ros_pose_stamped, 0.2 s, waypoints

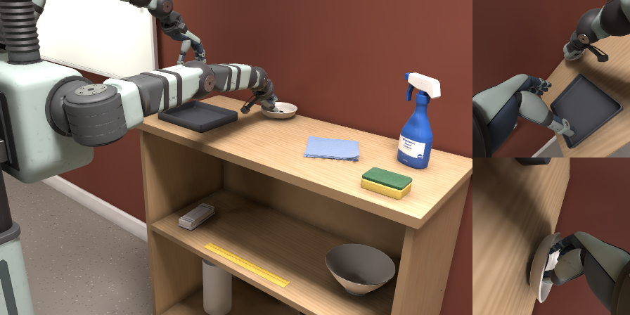R 800 -106 899, 56 -34 -76, 56 83 4, 27, tips 12 12 105, 12 65 106, 6 37 56, -8 35 50. L 561 36 1065, 0 0 -100, -100 0 0, 81, tips 13 10 103, 18 -89 104, 3 -89 105, -11 -90 102. Camera -395 -964 1361, 70 60 -39, 65 -76 1
right_pose: {position: {x: 0.7996, y: -0.1060, z: 0.8994}, orientation: {x: 0.283, y: 0.893, z: -0.083, w: 0.339}}
right_gripper: {position: 0.0265}
right_thumb: {thumb_x: 0.0124, thumb_y: 0.0121, thumb_z: 0.1045}
right_index: {index_x: 0.0123, index_y: 0.0650, index_z: 0.1057}
right_middle: {middle_x: 0.0055, middle_y: 0.0374, middle_z: 0.0564}
right_ring: {ring_x: -0.0085, ring_y: 0.0348, ring_z: 0.0505}
left_pose: {position: {x: 0.5610, y: 0.0357, z: 1.0648}, orientation: {x: 0.707, y: -0.707, z: -0.001, w: 0.000}}
left_gripper: {position: 0.0806}
left_thumb: {thumb_x: 0.0126, thumb_y: 0.0103, thumb_z: 0.1033}
left_index: {index_x: 0.0178, index_y: -0.0890, index_z: 0.1043}
left_middle: {middle_x: 0.0033, middle_y: -0.0895, middle_z: 0.1053}
left_ring: {ring_x: -0.0106, ring_y: -0.0901, ring_z: 0.1021}

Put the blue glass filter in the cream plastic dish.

right_pose: {position: {x: 0.7996, y: -0.1062, z: 0.8991}, orientation: {x: 0.283, y: 0.893, z: -0.083, w: 0.339}}
right_gripper: {position: 0.0297}
right_thumb: {thumb_x: 0.0124, thumb_y: 0.0091, thumb_z: 0.1045}
right_index: {index_x: 0.0123, index_y: 0.0670, index_z: 0.1058}
right_middle: {middle_x: 0.0056, middle_y: 0.0374, middle_z: 0.0565}
right_ring: {ring_x: -0.0084, ring_y: 0.0348, ring_z: 0.0506}
left_pose: {position: {x: 0.5611, y: 0.0356, z: 1.0647}, orientation: {x: 0.707, y: -0.707, z: -0.001, w: 0.000}}
